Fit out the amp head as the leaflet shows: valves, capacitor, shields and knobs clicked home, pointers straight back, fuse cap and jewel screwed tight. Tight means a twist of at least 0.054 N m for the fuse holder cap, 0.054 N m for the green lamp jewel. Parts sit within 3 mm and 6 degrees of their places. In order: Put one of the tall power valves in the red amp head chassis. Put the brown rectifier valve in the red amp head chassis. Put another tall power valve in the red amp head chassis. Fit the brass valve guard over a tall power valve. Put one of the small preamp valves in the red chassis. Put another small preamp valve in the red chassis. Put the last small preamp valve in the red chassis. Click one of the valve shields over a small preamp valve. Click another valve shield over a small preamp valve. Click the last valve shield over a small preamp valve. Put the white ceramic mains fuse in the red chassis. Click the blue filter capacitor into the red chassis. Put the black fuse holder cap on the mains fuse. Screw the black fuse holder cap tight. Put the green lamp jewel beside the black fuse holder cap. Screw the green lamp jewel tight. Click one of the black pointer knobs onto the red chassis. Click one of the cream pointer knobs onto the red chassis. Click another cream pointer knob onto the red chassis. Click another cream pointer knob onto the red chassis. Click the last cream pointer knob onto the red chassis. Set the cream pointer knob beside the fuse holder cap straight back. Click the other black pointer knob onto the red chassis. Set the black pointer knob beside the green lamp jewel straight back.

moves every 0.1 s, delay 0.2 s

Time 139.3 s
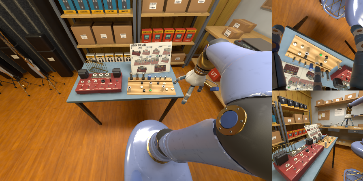C553 R572607328500600499400500493142t500418647i571541647m429541647e539530255 E496553

hold
R500497500
R500492500e500492500
R500484500e500483500
R500477500e500478500
R500474500e500479500
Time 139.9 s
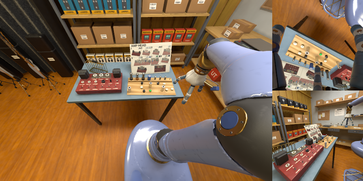C553 R572607328500600499400500493142t500418647i571541647m429541647e539532255 E496553

R500475500e500479500
R500477500e500479500
R500480500e500479500
R500481500e500479501
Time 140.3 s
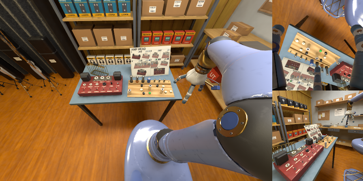C553 R572605328500600499400500493142t500418647i571541647m429541647e539532255 E496553

R500480500e500479500
R500480500e500479500
R500484500e500479501
R500492500e500486501
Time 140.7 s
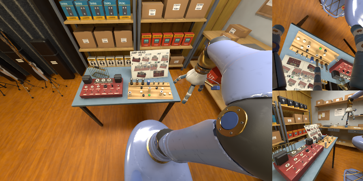C553 R572606328500600499400500493142t500418647i571541647m429541647e539531255 E496553

hold
hold
hold
hold
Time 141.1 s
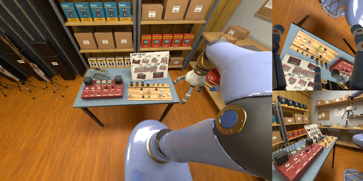C553 R572608328500600499400500493142t500418647i571541647m429541647e539530255 E496553

hold
B502503500
B508510500
B514519500
B521527500
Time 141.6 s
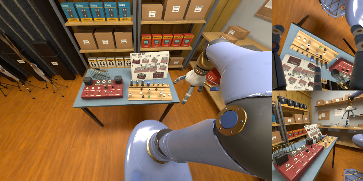C553 R572607328500600499400500493142t500418647i571541647m429541647e539530255 E496553

B526534500
B531541500
B535547500
B538550500
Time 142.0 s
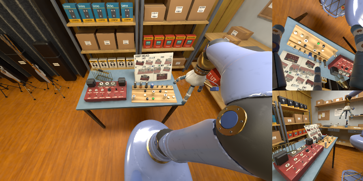C553 R572607328500600499400500493142t500418647i571541647m429541647e539530255 E496553

B541554500
B541554500
B541554500
B539552500
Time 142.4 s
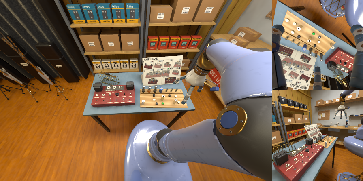C553 R572607328500600499400500493142t500418647i571541647m429541647e539530255 E496553

B537549500
B534545499
B529538500
B525532500
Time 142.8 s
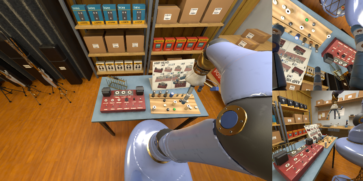C553 R572607328500600499400500493142t500418647i571541647m429541647e539530255 E496553

B518524500
B512516500
hold
hold
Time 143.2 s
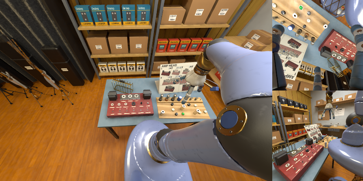C553 R572607328500600499400500493142t500418647i571541647m429541647e540530255 E496553

hold
hold
hold
hold
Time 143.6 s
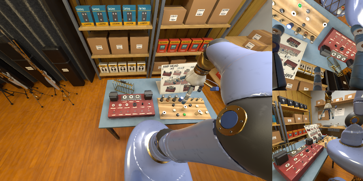C553 R572607328500600499400500493142t500418647i571541647m429541647e539530255 E496553

hold
hold
hold
E507498
E516495
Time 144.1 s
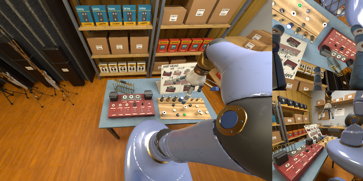C553 R572607328500600499400500493142t500418647i571541647m429541647e539530255 E496553

E520495
hold
hold
hold
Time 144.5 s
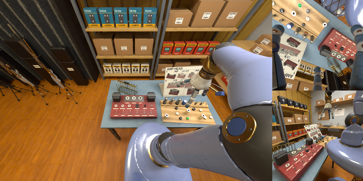C552 R577608324500600499400500499142t500418647i571541647m429541647e541531253 E499552

hold
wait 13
R500501501499501499500
R500503502497502497500
R501506504495504496500
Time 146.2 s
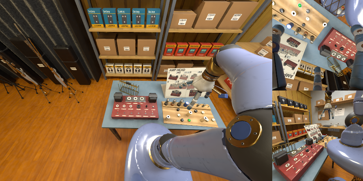C552 R579608322500600499400500501142t500418647i571541647m429541647e541531252 E500552

R501509506494505494500e496499519
R502512508492507492500e495499524
R502515510491508491500e498500529
R501520512491508491500
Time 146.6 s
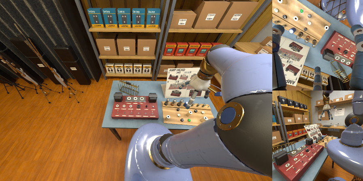C552 R579611324507599491401508507142t500418647i571541647m429541647e540530257 E500552

R501525513491509491500
R500528513491509491500e512504536
R500531515493509492500e518507535
R499533515495509494500e525509533
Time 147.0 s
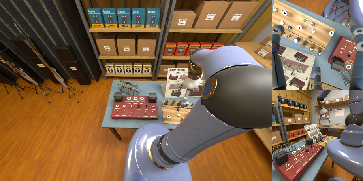C552 R580620328518595476404522517142t500418647i571541647m429541647e541531271 E500552

R495534517498509495500e529512529
R493532517501509497500e534513524
R490529518503509499500e538515518
R489524519506510501500e540516511
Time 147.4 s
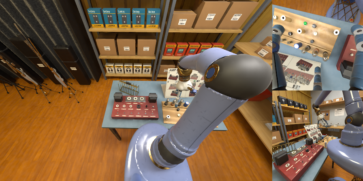C552 R579634335522592467410532528142t500418647i571541647m429541647e551535285 E500552

R488518520509511503500e541517504
R488511521511511504500e541517497
R490504522513512505500e539516492
R492497521514512506500e535515488
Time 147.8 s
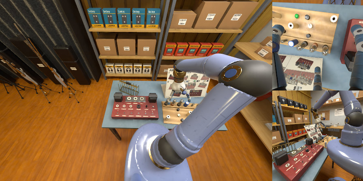C552 R574643343516595472415527545142t500418647i571541647m429541647e568542291 E500552

R494492519513512506500e532514486
R497489517512511505500e527514486
R499488514510509504500e522512487
R500489511508507504500e516509488
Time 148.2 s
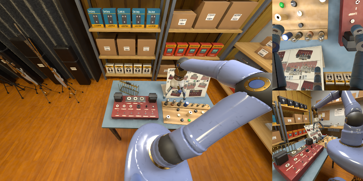C552 R571642353505599489423511563142t500418647i571541647m429541647e583549287 E500552

R500492507506505503500e511506492
R500496504504503502500e506503495
Re502501498
R499499500500500500500
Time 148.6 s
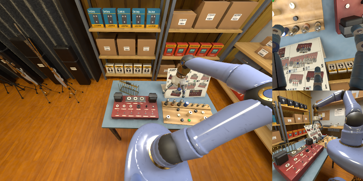C552 R571638357500600500429500571142t500418647i571541647m429541647e590552282 E500552

hold
R500500500
R501498500t500504500i497498500m503498500
R500489500t500509500i492495500m508495500
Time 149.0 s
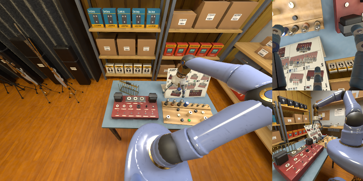C552 R571637357500600500430500571142t500418647i571541647m429541647e591552282 E500552

R500486499t500512500i490494500m510494500
R500499499t500510500i491495500m509495500
R501513500t500507500i491495500m509495500
R501520501t500505500i491495500m509495500
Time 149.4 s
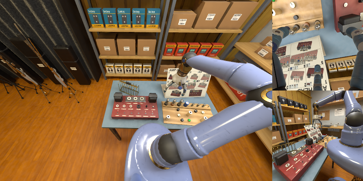C552 R571634357500600500430500571125t500429647i561535647m439535647e590551281 E500552

R500521500t500505500i491495500m509495500e507508507
R500521500t500506500i491495500m509495500e507508507
R500521500t500507500i491495500m509495500e505507507
R500522500500500499500t500508500i490495500m510495500e504507507
